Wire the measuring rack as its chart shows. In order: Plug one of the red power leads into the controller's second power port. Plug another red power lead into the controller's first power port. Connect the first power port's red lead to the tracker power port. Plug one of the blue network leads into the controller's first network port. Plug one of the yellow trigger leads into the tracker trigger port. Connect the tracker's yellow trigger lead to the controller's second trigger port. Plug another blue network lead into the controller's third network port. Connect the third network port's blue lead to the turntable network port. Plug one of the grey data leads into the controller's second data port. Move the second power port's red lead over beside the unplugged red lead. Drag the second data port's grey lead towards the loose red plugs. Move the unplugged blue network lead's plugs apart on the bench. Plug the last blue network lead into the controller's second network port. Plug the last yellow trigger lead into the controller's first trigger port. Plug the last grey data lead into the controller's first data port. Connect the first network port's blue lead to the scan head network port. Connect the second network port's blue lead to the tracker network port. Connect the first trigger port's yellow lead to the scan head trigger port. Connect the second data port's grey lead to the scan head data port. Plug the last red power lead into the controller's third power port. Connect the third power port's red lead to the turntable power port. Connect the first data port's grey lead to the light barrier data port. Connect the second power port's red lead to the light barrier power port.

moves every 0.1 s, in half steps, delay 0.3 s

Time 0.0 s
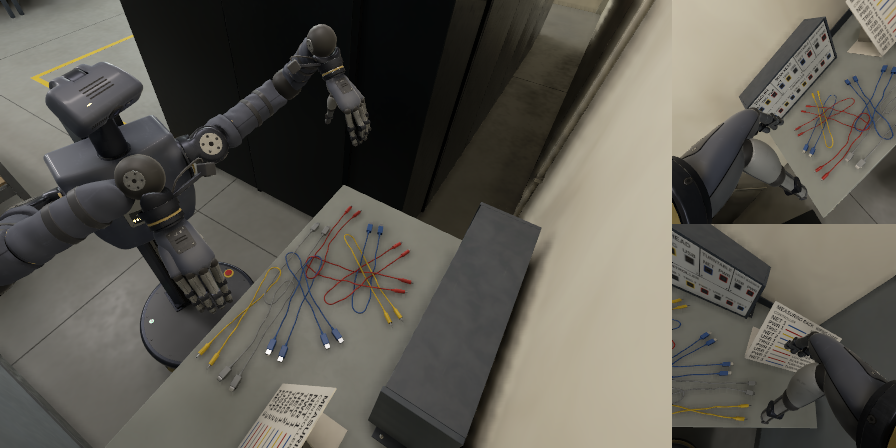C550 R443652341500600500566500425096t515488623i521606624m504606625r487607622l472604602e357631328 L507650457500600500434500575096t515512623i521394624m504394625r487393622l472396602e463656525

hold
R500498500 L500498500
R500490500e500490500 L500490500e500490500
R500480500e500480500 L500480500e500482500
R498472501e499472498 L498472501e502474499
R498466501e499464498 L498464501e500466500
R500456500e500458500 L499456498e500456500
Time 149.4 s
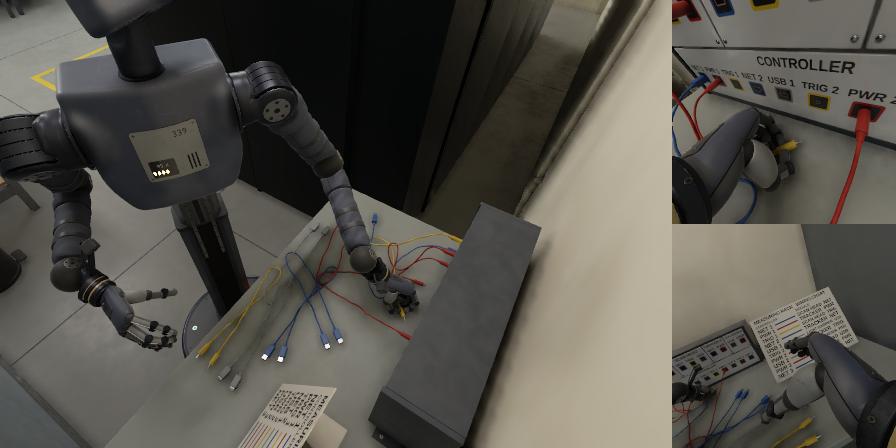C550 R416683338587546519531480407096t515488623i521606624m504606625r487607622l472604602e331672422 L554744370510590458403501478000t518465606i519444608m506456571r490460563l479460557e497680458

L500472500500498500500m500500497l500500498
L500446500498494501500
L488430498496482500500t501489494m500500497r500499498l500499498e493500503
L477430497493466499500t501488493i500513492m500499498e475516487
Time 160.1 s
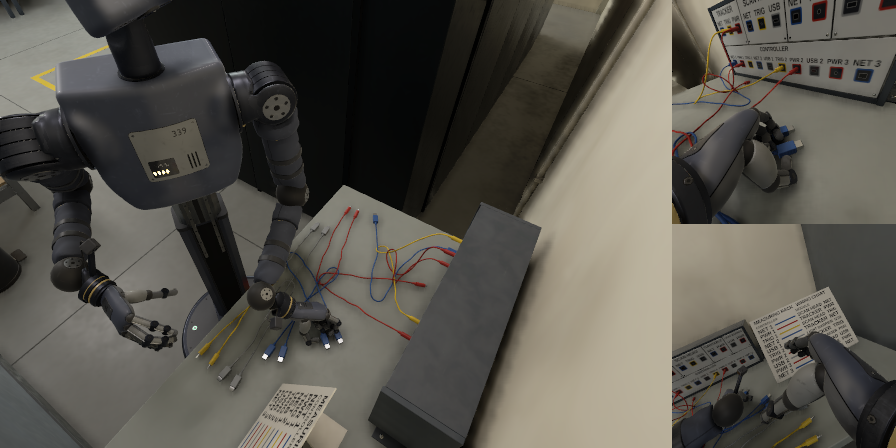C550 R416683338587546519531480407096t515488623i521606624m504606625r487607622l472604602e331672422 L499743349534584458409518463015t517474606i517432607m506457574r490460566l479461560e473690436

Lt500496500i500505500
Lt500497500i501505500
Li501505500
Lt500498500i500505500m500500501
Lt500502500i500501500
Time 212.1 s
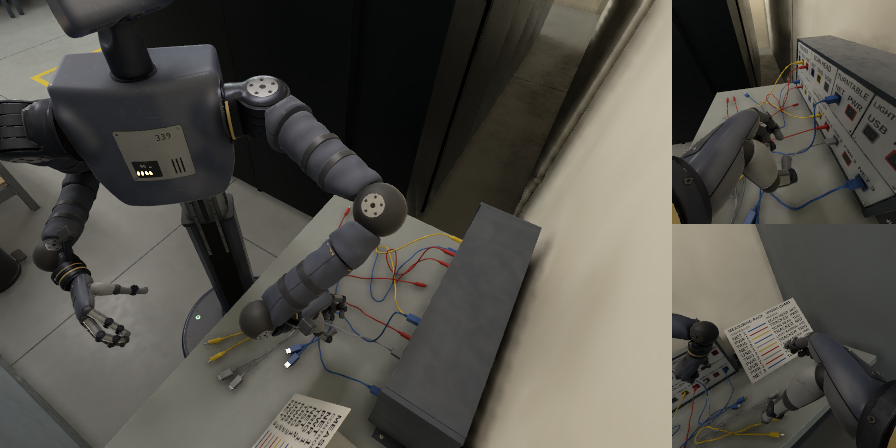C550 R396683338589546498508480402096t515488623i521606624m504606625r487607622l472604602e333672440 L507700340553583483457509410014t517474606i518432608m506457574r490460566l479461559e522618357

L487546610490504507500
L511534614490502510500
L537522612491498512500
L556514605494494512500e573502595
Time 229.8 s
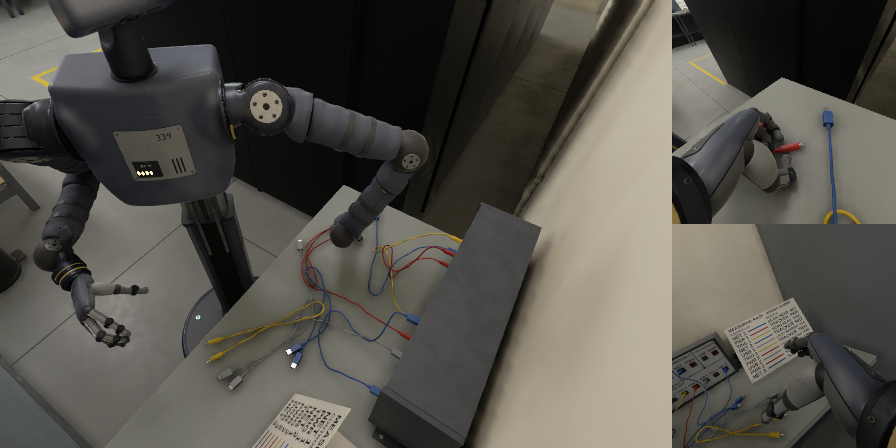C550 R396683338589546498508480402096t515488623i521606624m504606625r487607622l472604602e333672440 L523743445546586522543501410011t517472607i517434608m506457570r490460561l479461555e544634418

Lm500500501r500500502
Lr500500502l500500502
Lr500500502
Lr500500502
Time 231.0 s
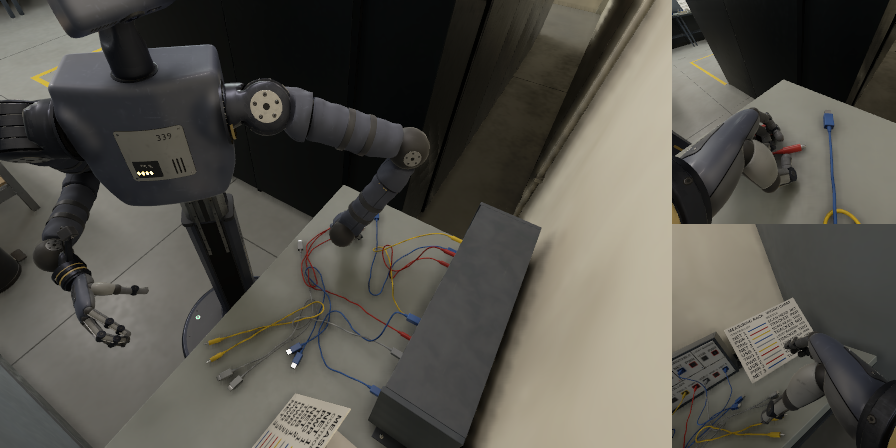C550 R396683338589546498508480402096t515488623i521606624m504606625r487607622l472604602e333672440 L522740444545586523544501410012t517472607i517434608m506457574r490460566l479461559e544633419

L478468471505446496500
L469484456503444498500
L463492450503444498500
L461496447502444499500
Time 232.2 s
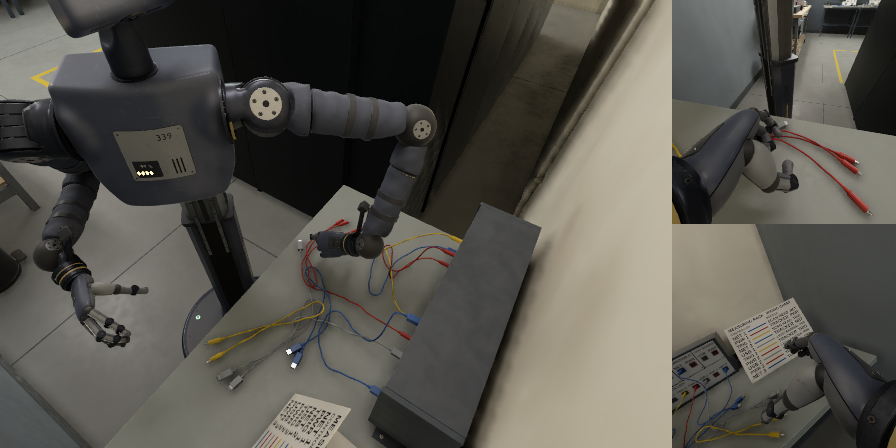C550 R396683338589546498508480402096t515488623i521606624m504606625r487607622l472604602e333672440 L501725422502582558600500496024t516480607i516426608m506457574r490460566l479461559e547622425

L460500453500446500500
L468500457500446500500
L474500459500444500500
L484502465500444500500
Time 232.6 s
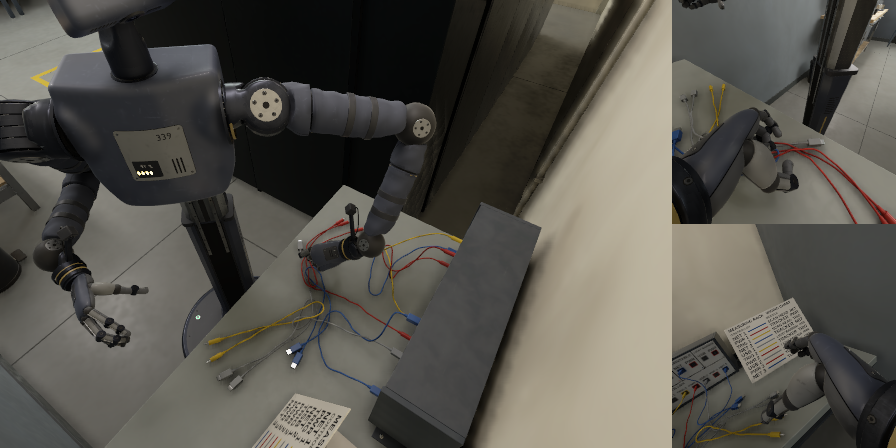C550 R396683338589546498508480402096t515488623i521606624m504606625r487607622l472604602e333672440 L490725409475581553591501542024t516480607i516426608m506457574r490460566l479461559e547622426

L492504469498444501500
L502504473497444500500
L510506477498446497500
L520506483498448497500
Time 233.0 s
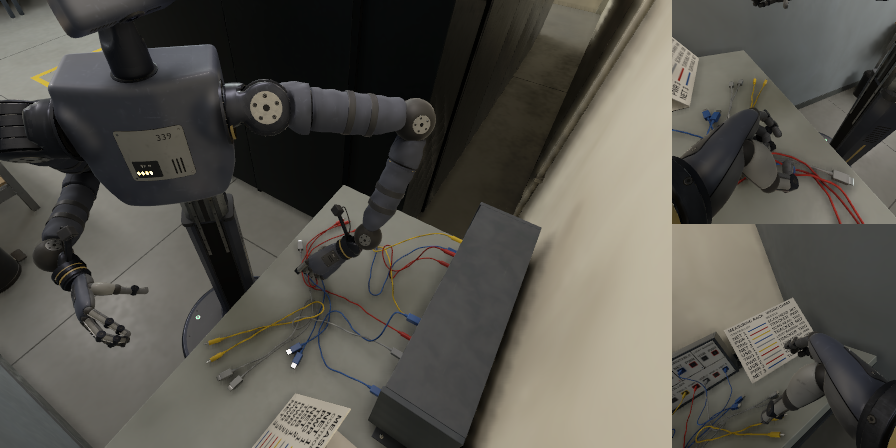C550 R396683338589546498508480402096t515488623i521606624m504606625r487607622l472604602e333672440 L484725399455581539566500575024t516480607i516426608m506457574r490460566l479461559e547620428

L525508486499448498500
L528508487500448497500
L530508487499448496500
L532508486499446496500
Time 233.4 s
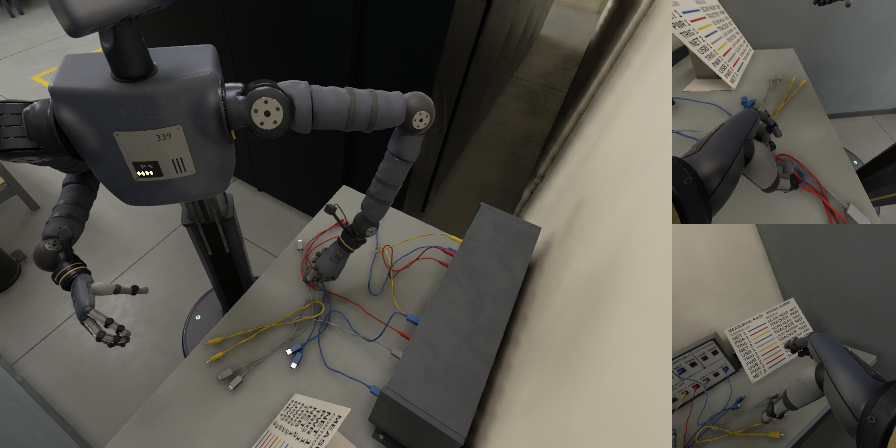C550 R396683338589546498508480402096t515488623i521606624m504606625r487607622l472604602e333672440 L487726394445582518532501595024t516480607i516426608m506457574r490460566l479461559e546618432

L534508485499444496500
L534508485499444496500
L534510485499444496500
L532510486500444497500
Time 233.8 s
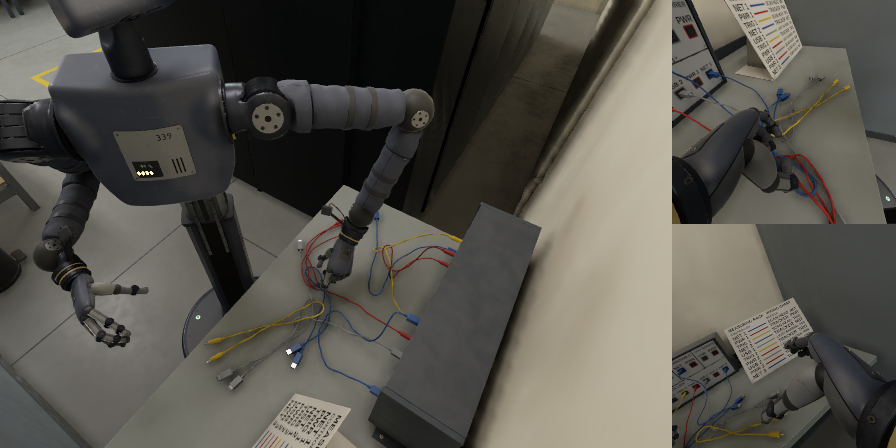C550 R396683338589546498508480402096t515488623i521606624m504606625r487607622l472604602e333672440 L493728390444583496493500600024t516480607i516426608m506457574r490460566l479461559e546618434

L531508484502444496500
L528508487502452496500
L520506490502464496500
L512504493502476499500
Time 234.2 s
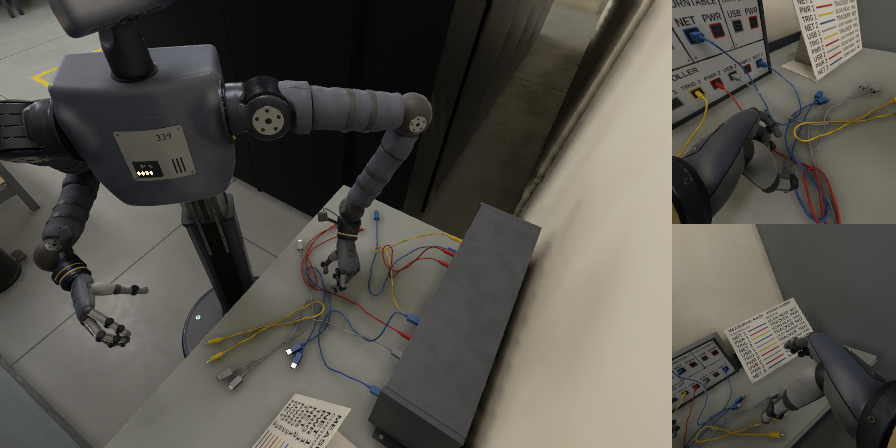C550 R396683338589546498508480402096t515488623i521606624m504606625r487607622l472604602e333672440 L501730386453584474453500588024t516480607i516426608m506457574r490460566l479461559e546621434

L506502495500488500500
L502500499500494500500
hold
L499500498
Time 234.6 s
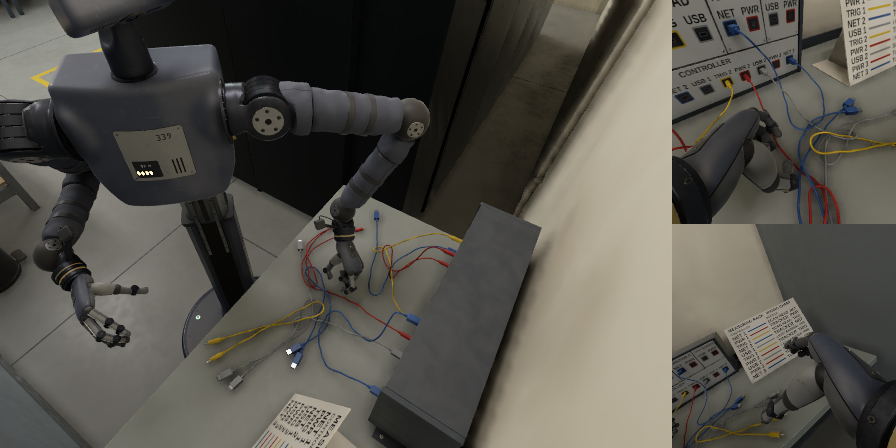C550 R396683338589546498508480402096t515488623i521606624m504606625r487607622l472604602e333672440 L505732384461586466434500575024t516480607i516426608m506457574r490460566l479461559e545624434

hold
hold
hold
L496502498500490500500t500499500i500501500
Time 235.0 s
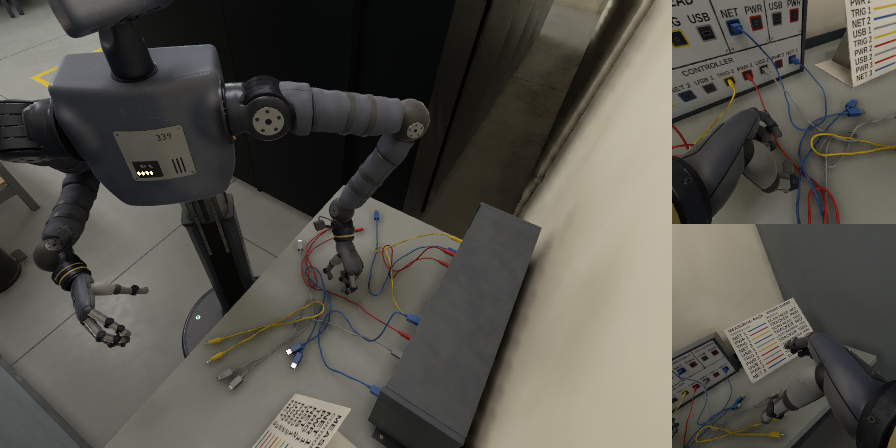C550 R396683338589546498508480402096t515488623i521606624m504606625r487607622l472604602e333672440 L505732384462586465432500573024t516480607i516426608m506457574r490460566l479461559e545624434

L492508496500478500500t500492498i501507498m500500499r500500499l500500499e492528506
L488512494500470500500t500496500i500503500m499500500r500499500l500500501
L486512495500468500500t501494498i501506498m500500499r500500499l500500499
L487512492499466498500t502488496i502512495m500500497r500500497l500499498
L487514492499464498500t500502500i500502500m500500501r499500500l501500500
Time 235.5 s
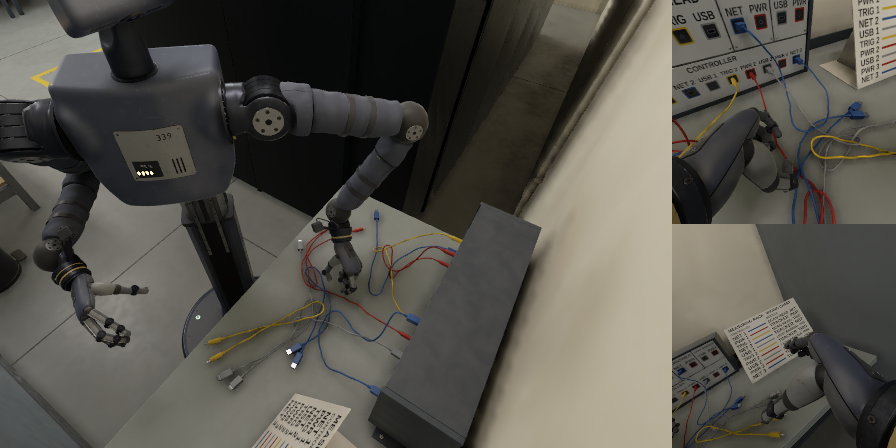C550 R396683338589546498508480402096t515488623i521606624m504606625r487607622l472604602e333672440 L505732383465585462427500568021t516478607i517427607m506457574r490460566l479461559e544627434

L486514491500464500500t500496499i500505499m500500499r500500499l500500499
L486514491500466500500t500507503i499493504m500500502r500500502l500500502
L487514492500466500500i499495502l500500501
L487514492500466500500
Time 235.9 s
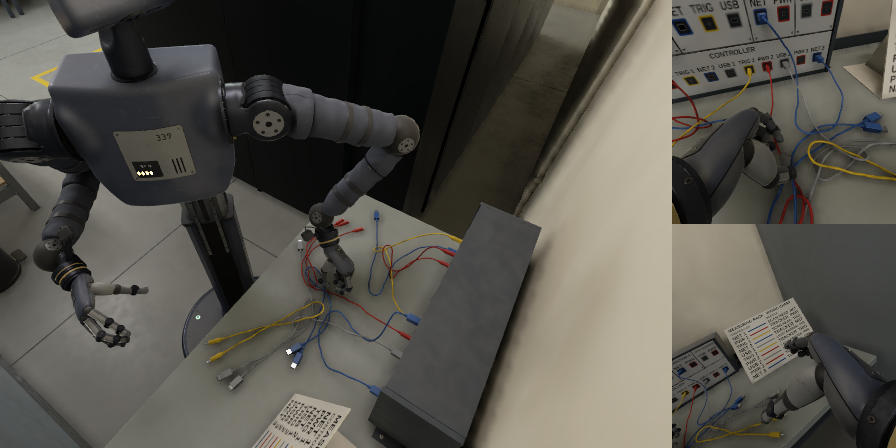C550 R396683338589546498508480402096t515488623i521606624m504606625r487607622l472604602e333672440 L502735382476585454412501547006t518469604i518438604m506457572r490460564l479460558e541637434

L490518493500474500500
L492522496500482500500
L496524498502490499500
L499524498t499500500
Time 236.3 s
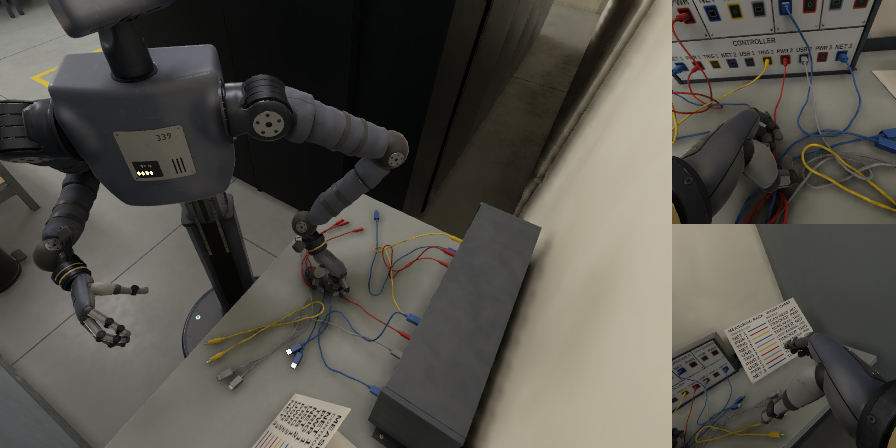C550 R396683338589546498508480402096t515488623i521606624m504606625r487607622l472604602e333672440 L500738380488585449403500523016t517475607i517431608m506457574r490460566l479461559e536648434

L502516499
L500506500
hold
Lt500495499i500504500
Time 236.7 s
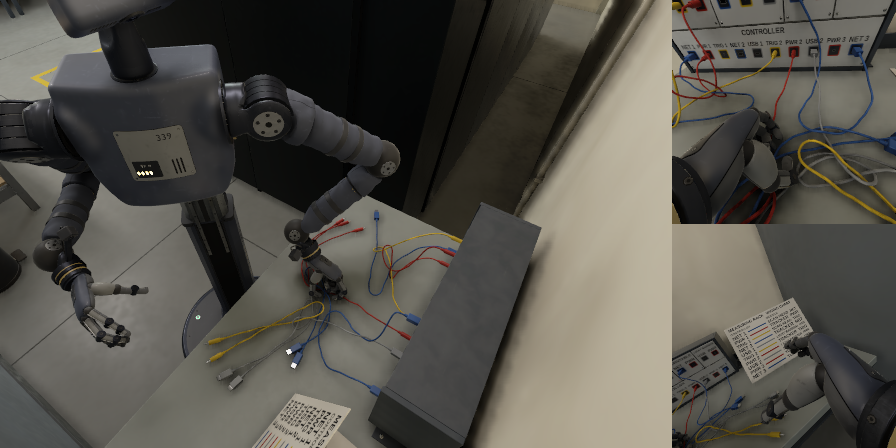C550 R396683338589546498508480402096t515488623i521606624m504606625r487607622l472604602e333672440 L499743379493586449401501514017t517475607i517431608m506457574r490460566l479461559e532654433

Li500505500
Lt500495500
Li501505500
Lt500498500i501505500
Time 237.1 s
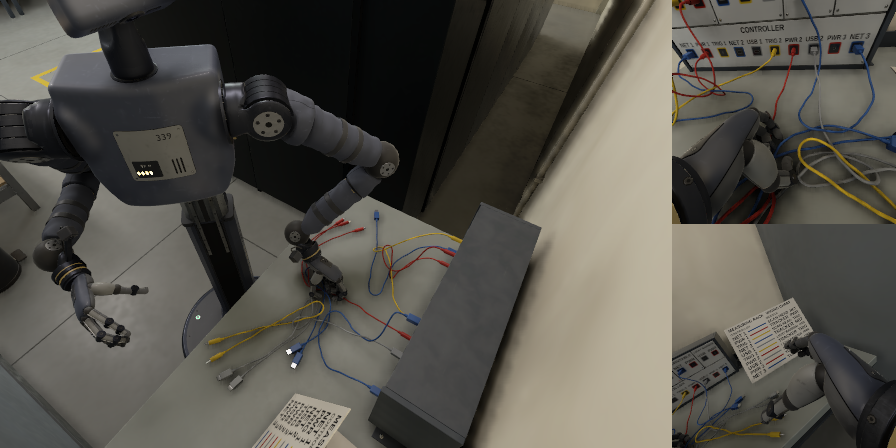C550 R396683338589546498508480402096t515488623i521606624m504606625r487607622l472604602e333672440 L499744379493586449401500514017t517475607i517431608m506457574r490460566l479461559e532655433

Lt500498500i501505500
Lt500497500i500505500
Lt500496500i500505500
Li501505500
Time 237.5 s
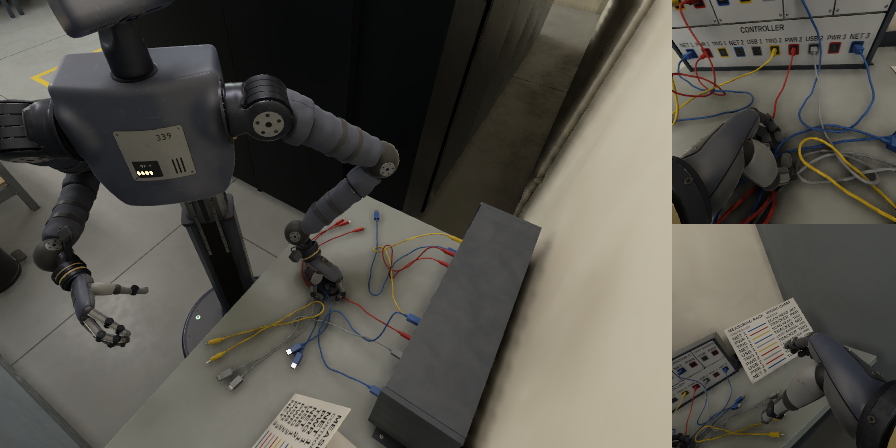C550 R396683338589546498508480402096t515488623i521606624m504606625r487607622l472604602e333672440 L499744379493586449401500515009t518471607i518437608m506457574r490460566l479461559e532654433

Lt500496500i501505500
Lt500496499i501505499
Lt500496499i500505499
Lt500496499i501505499
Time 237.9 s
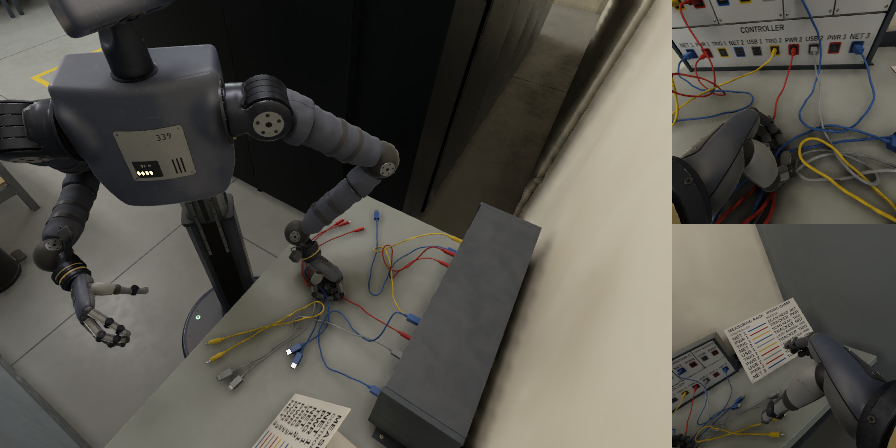C550 R396683338589546498508480402096t515488623i521606624m504606625r487607622l472604602e333672440 L499744379493586449401500515002t518468607i519443608m506457574r490460566l479461559e532654433

Lt500496500
Lt500496500i501505499
Lt500495497i500506496
Lt502485491i503514489m500500498r500500497l500500498
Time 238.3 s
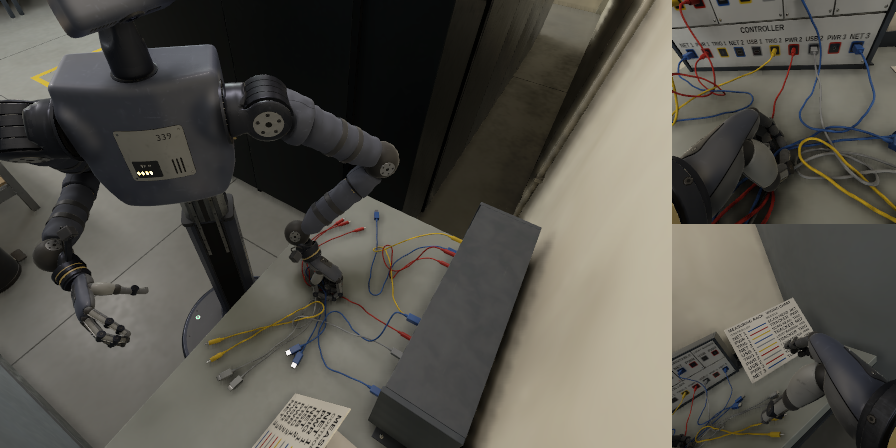C550 R396683338589546498508480402096t515488623i521606624m504606625r487607622l472604602e333672440 L499744379493586449401500515000t518464607i519448608m506457574r490460566l479461559e532655433

Lt503477483i505521481m500500497
Lt504475482i506522480m500500497r500500497l501500497
Li506522481m500500497r500500497
Lt504476483m500500497r500500497l501499498
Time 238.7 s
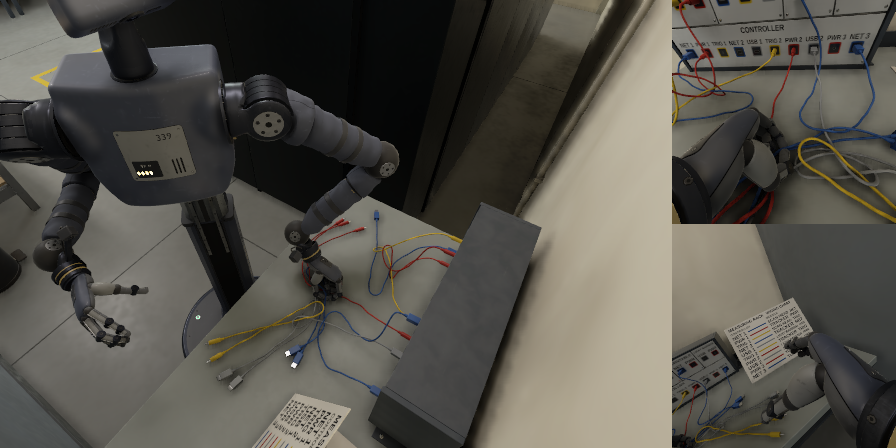C550 R396683338589546498508480402096t515488623i521606624m504606625r487607622l472604602e333672440 L499744379493586449401500514000t517463607i519449608m506457573r490460565l479461559e532655433

Lm500500497r500500497l501499498
Lm500500497r500500497l500500498
L501498502m500500497l500500498
L507490510m500500497r500499497l500500498
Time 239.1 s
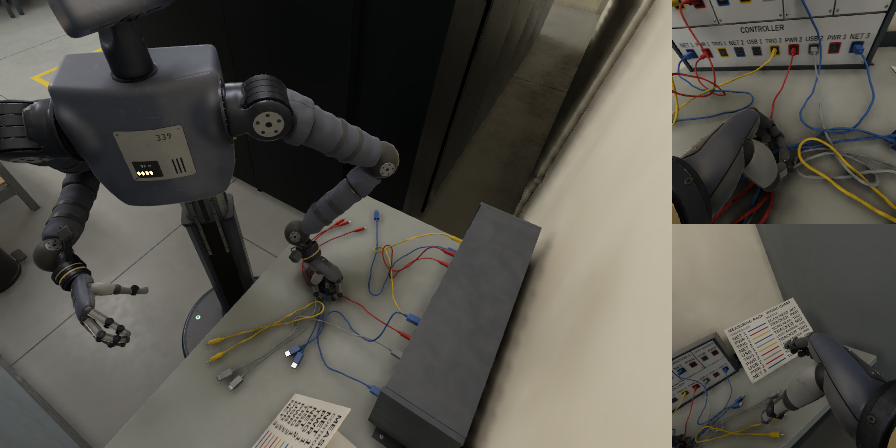C550 R396683338589546498508480402096t515488623i521606624m504606625r487607622l472604602e333672440 L499744379493586449401500514000t517463606i519449608m506457569r490460561l479460555e532655433

L513482520500502500500m500500497l500499498
L521486532500506500500m500499498
L527494540500510500500m500499498r500499499l500499499
L532498543498510501500l500499499
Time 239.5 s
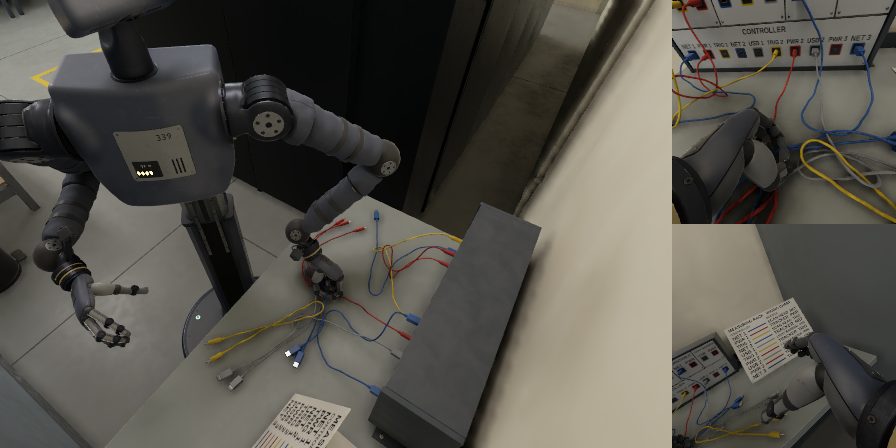C550 R396683338589546498508480402096t515488623i521606624m504606625r487607622l472604602e333672440 L500743380493586449401501515000t517462606i519449608m507457565r490460558l479460553e533654434

L532500543500510500500m500499499r499499499
L531500542500512500500r499499499
L531500542500512500500r499498499
L531498542500510500500
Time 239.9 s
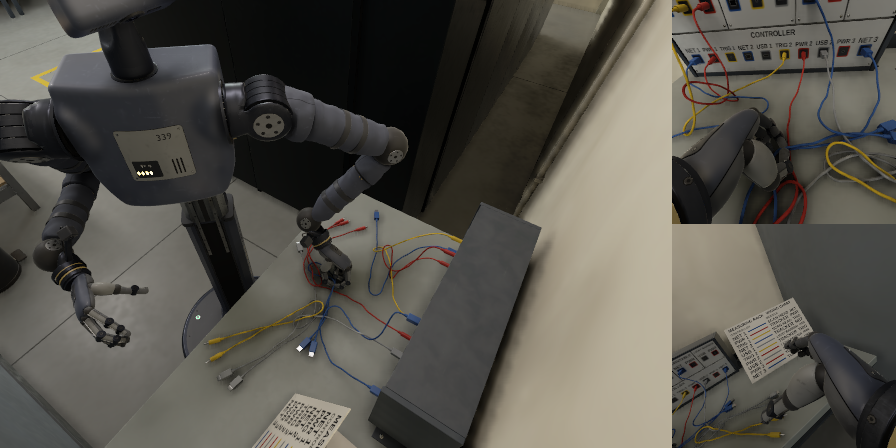C550 R396683338589546498508480402096t515488623i521606624m504606625r487607622l472604602e333672440 L506741389489585449402500521000t517462606i519449608m507455563r490458557l478459551e537646437

L531498542500510500500
L532500543500510500500
L532500543500510500500
L531500542500510500500
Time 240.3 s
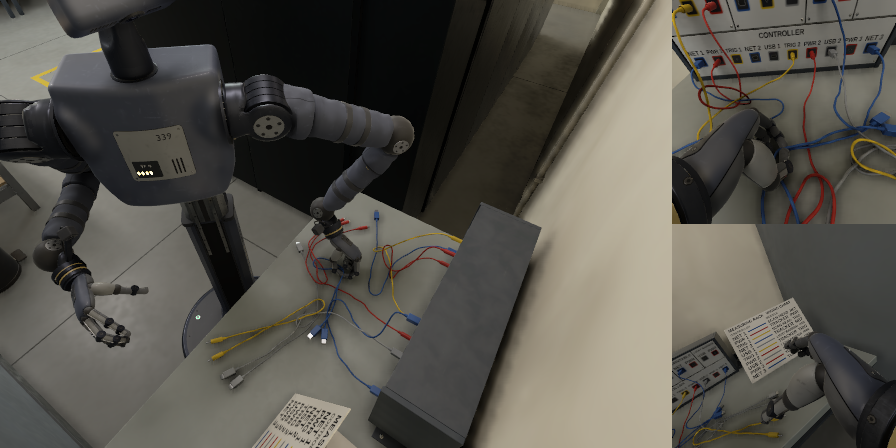C550 R396683338589546498508480402096t515488623i521606624m504606625r487607622l472604602e333672440 L512741397486585450404500528000t517462606i519449608m507455563r490457556l478458551e539639438

L530500540500510500500
L529500538500510500500
L525500534500508500500
L517498522
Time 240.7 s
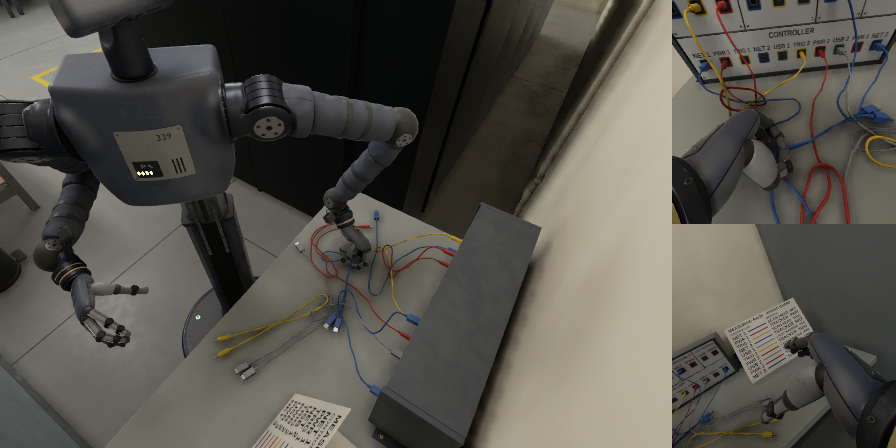C550 R396683338589546498508480402096t515488623i521606624m504606625r487607622l472604602e333672440 L519741406482585451406500535000t517462606i519449608m507455563r490457556l478458551e541634439

L508498511500502500500
hold
hold
L498500501
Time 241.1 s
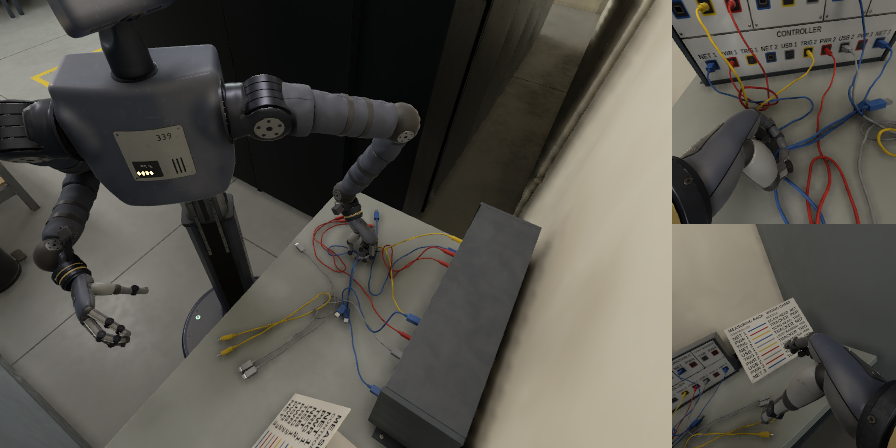C550 R396683338589546498508480402096t515488623i521606624m504606625r487607622l472604602e333672440 L524741413479585452409500541000t517462606i519449608m507455563r490457556l478458551e542631440

hold
hold
hold
L502476503
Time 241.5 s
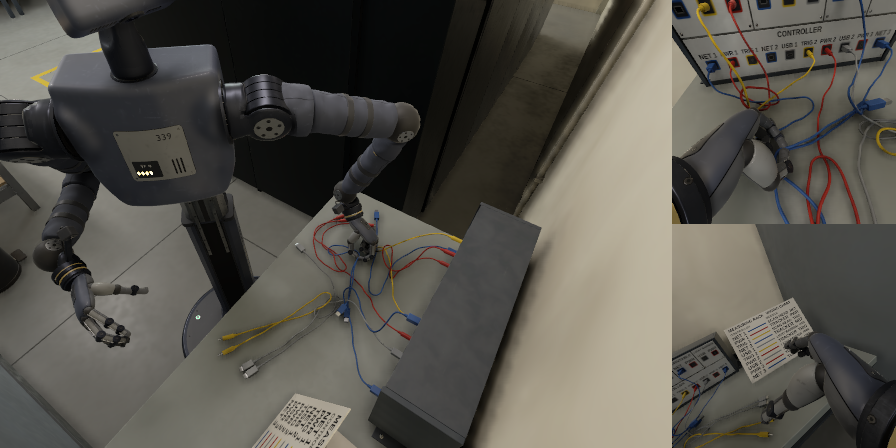C550 R396683338589546498508480402096t515488623i521606624m504606625r487607622l472604602e333672440 L524741413479585452409500541000t517462606i519449608m507455563r490457556l478458551e542631440

L504454509
L511452522
L518464534
L523478538
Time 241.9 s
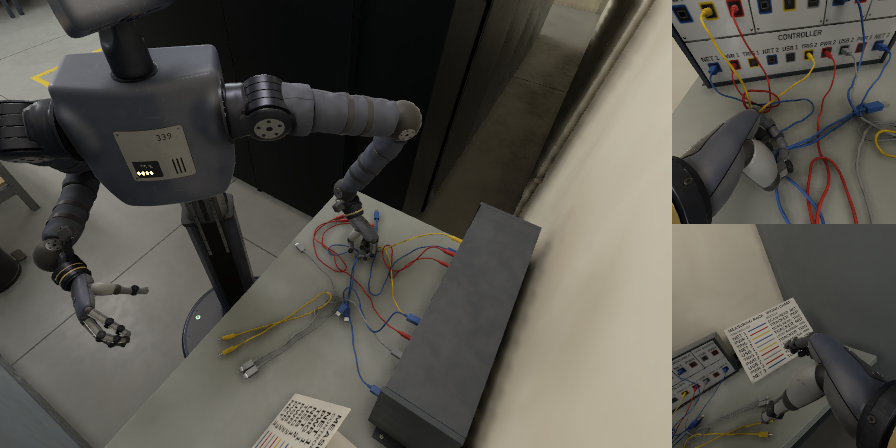C550 R396683338589546498508480402096t515488623i521606624m504606625r487607622l472604602e333672440 L524739413479585452409500541000t517462606i519449608m507455563r490457556l478458551e542629440

L522490536
L515496526
L507498512
hold
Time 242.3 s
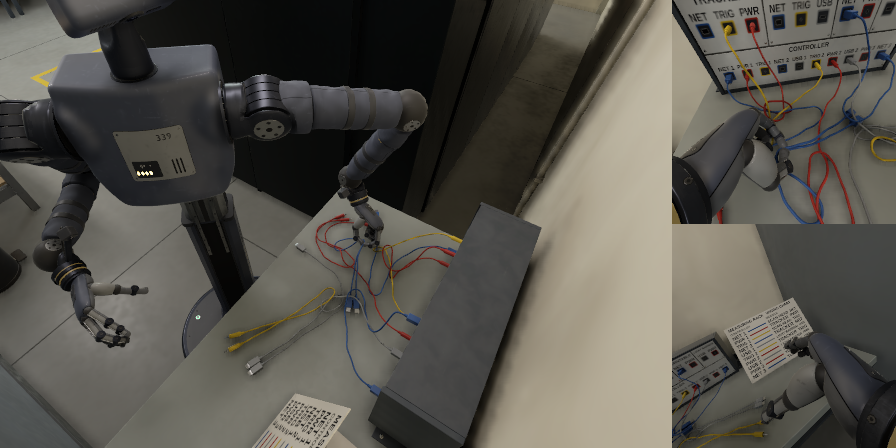C550 R396683338589546498508480402096t515488623i521606624m504606625r487607622l472604602e333672440 L528731420479585453409500541000t517462606i519449608m507455563r490457556l478458551e544622439

hold
hold
hold
hold
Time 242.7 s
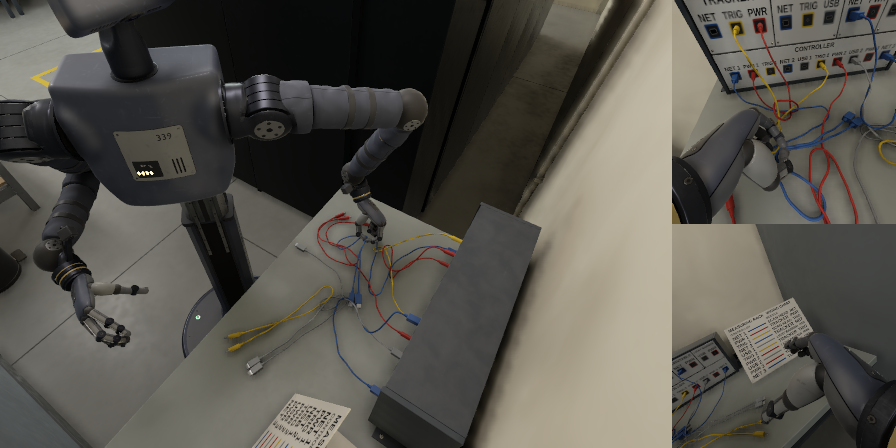C550 R396683338589546498508480402096t515488623i521606624m504606625r487607622l472604602e333672440 L530731423479585452409500541000t517462606i519449608m507455563r490457556l478458551e544621440

hold
hold
hold
hold
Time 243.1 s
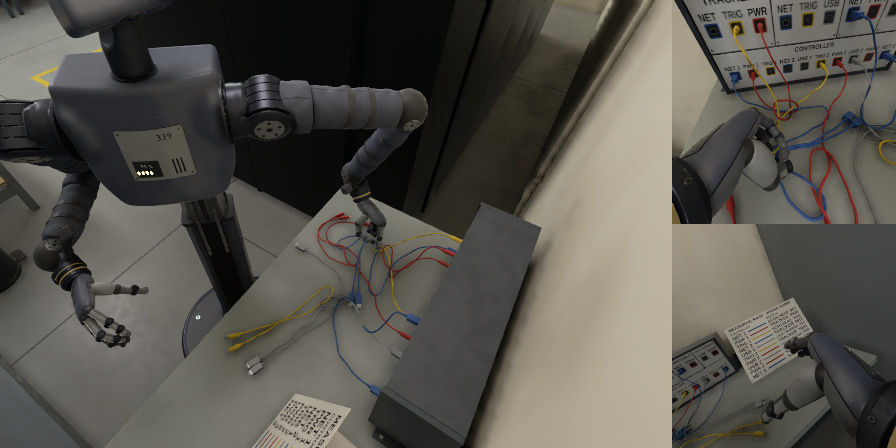C550 R396683338589546498508480402096t515488623i521606624m504606625r487607622l472604602e333672440 L530731423479585452409500541000t517462606i519449608m507455563r490457556l478458551e544621440

hold
hold
hold
hold
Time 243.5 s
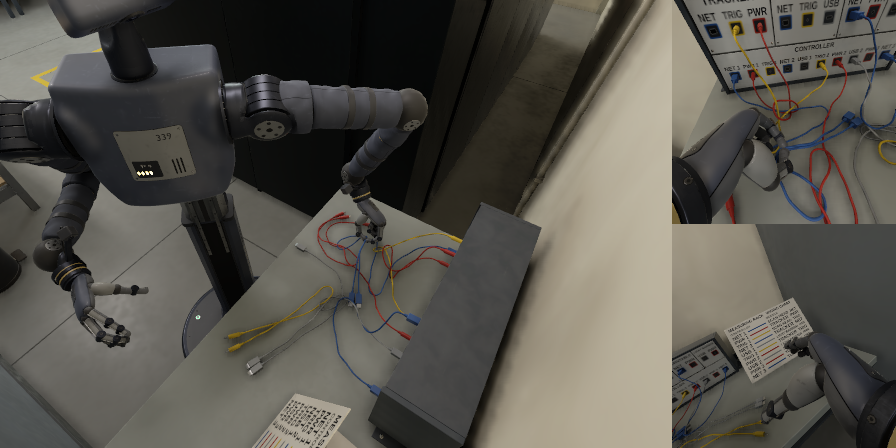C550 R396683338589546498508480402096t515488623i521606624m504606625r487607622l472604602e333672440 L529731423479585452409500541000t517462606i519449608m507455563r490457556l478458551e544621440

L498506517500496500500
L495514534500490500500
L493522538500488500500
L493528530500490500500
L493532520500492500500
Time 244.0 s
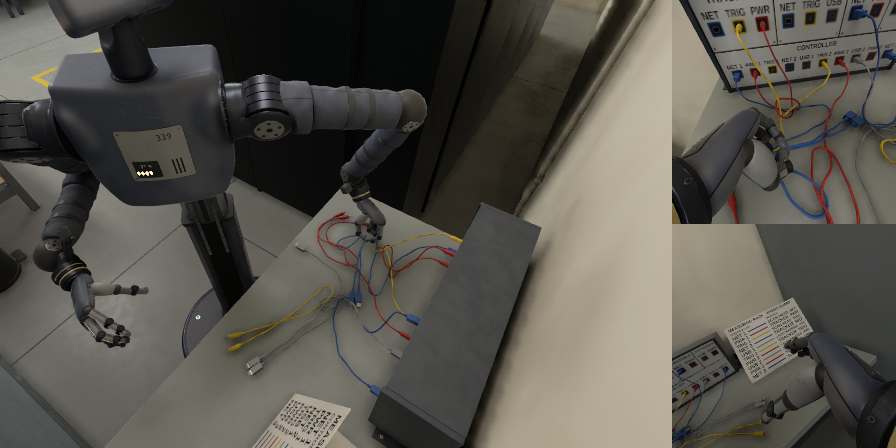C550 R396683338589546498508480402096t515488623i521606624m504606625r487607622l472604602e333672440 L529731424479585452408500540000t517462606i519449608m507455563r490457556l478458551e544622440

L494532512502494499500e490534503
L496520505t503483489i504514488m500500502r500501502l500501501
Lt501498497i500497497m500501506r500501504l501502505
L500500500500500500500t500510500i498485500m500503508r501504507
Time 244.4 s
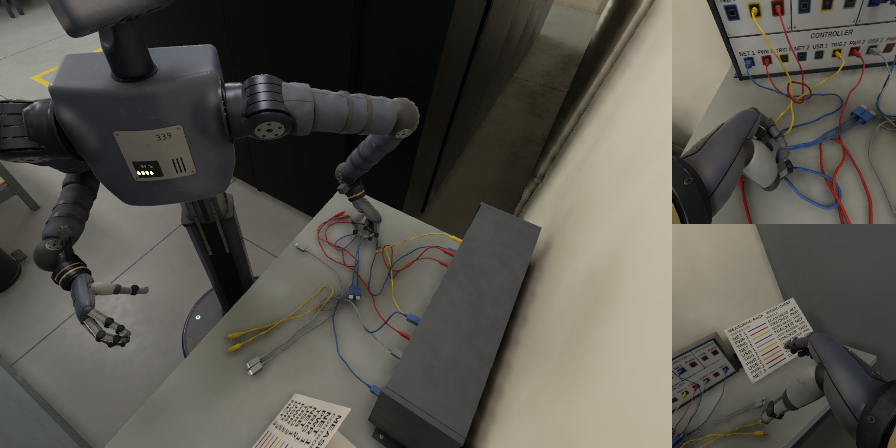C550 R396683338589546498508480402096t515488623i521606624m504606625r487607622l472604602e333672440 L528738431483585451405500532000t517462606i519449608m507455563r490457556l478458551e541629443

L500500500t500513501i498483500m500501508r500502508l501501506
Lt499514503i498485502r500501505l500501504
Lt499505501i499495501m500499504r500499503
Ll500500502
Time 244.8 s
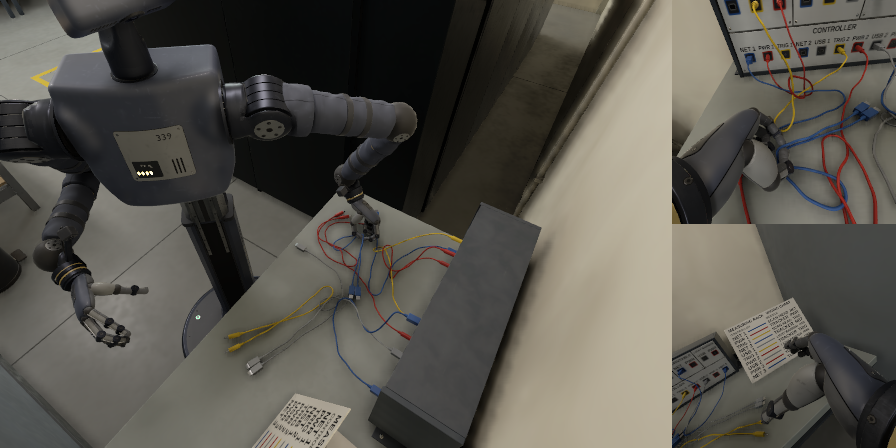C550 R396683338589546498508480402096t515488623i521606624m504606625r487607622l472604602e333672440 L528740432484586451405500531002t518466605i518441607m507457569r490460561l479460556e540632443

Lt500498499r500500501
Li500501500
hold
hold
L490480493
